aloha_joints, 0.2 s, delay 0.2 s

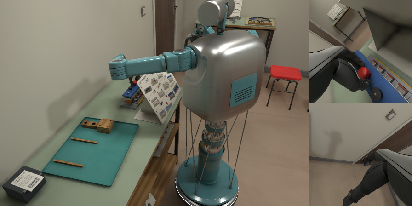R joints 48 18 -23 116 20 -112 30, 515 -181 243, 0 0 -100, 100 0 0, 96, tips 15 -12 123, 21 106 124, 4 106 125. L joints 85 71 -95 98 110 -47 -44, 469 317 134, -1 1 -100, -51 86 1, 38, tips 15 -20 124, 23 -73 126, 6 -73 125. Torso joints 346. Base. Camera -795 865 898, 72 -40 -57, -50 -86 -3
[1.487, 1.233, -1.657, 1.713, 1.913, -0.812, -0.765, 0.39, 0.015, -0.020, 0.124, 0.023, -0.073, 0.126, 0.006, -0.073, 0.125, 0.838, 0.308, -0.393, 2.017, 0.350, -1.961, 0.524, 1.00, 0.015, -0.012, 0.123, 0.021, 0.106, 0.124, 0.004, 0.106, 0.125, 0.346, 0.000, 0.000, 0.000]

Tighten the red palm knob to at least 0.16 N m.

[1.512, 1.294, -1.707, 1.866, 1.581, -0.673, -0.218, 0.39, 0.016, -0.020, 0.124, 0.023, -0.073, 0.126, 0.007, -0.072, 0.125, 0.838, 0.308, -0.394, 2.017, 0.349, -1.961, 0.524, 1.00, 0.015, -0.012, 0.123, 0.021, 0.106, 0.124, 0.004, 0.106, 0.125, 0.346, 0.000, 0.000, 0.000]
